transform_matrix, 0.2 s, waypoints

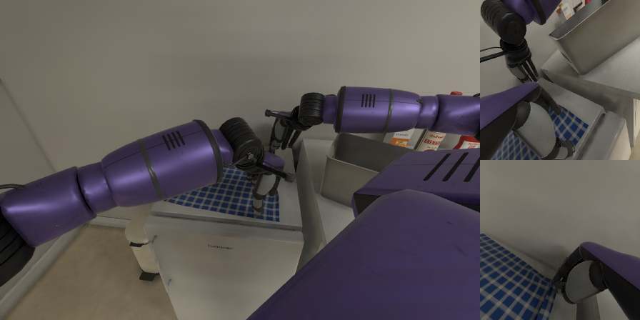R 722 -724 78, 27 7 -96, 70 -70 14, 0, tips 26 78 214, 36 99 219, 7 97 218, -22 95 213, -49 99 191. L 508 -472 48, -2 2 -100, -37 93 2, 57, tips 26 -24 218, 26 -139 219, 11 -76 130, -17 -70 116, -38 -68 104. Head -38 34. Camera 130 -55 602, 65 -51 -57, -61 -79 1
right matrix: 0.661 0.701 0.268 0.722 0.712 -0.699 0.072 -0.724 0.238 0.143 -0.961 0.078; gripper: 0.000; thumb: 0.026 0.078 0.214; index: 0.036 0.099 0.219; middle: 0.007 0.097 0.218; ring: -0.022 0.095 0.213; little: -0.049 0.099 0.191
left matrix: -0.929 -0.371 -0.015 0.508 -0.371 0.928 0.020 -0.472 0.007 0.024 -1.000 0.048; gripper: 0.057; thumb: 0.026 -0.024 0.218; index: 0.026 -0.139 0.219; middle: 0.011 -0.076 0.130; ring: -0.017 -0.070 0.116; little: -0.038 -0.068 0.104
head: -0.661 0.593

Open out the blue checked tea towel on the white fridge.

right matrix: 0.660 0.700 0.275 0.722 0.711 -0.699 0.073 -0.725 0.243 0.147 -0.959 0.079; thumb: 0.030 0.098 0.206; index: 0.035 0.084 0.214; middle: 0.007 0.092 0.216
left matrix: -0.953 -0.302 -0.003 0.509 -0.302 0.953 0.011 -0.474 -0.001 0.011 -1.000 0.041; gripper: 0.056; thumb: 0.026 -0.025 0.217; middle: 0.011 -0.076 0.129; ring: -0.018 -0.071 0.116; little: -0.036 -0.069 0.103
head: -0.661 0.590
